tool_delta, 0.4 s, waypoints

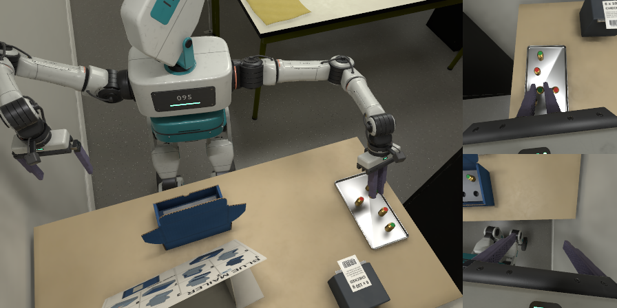R -469 852 494, 0 100 0, -99 0 -15, 128. L 495 989 506, 20 91 -37, -89 0 -46, 20. Base. Camera 1057, 1 84 55, 100 -2 0

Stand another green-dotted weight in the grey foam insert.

R500499500 L492571457500500500492
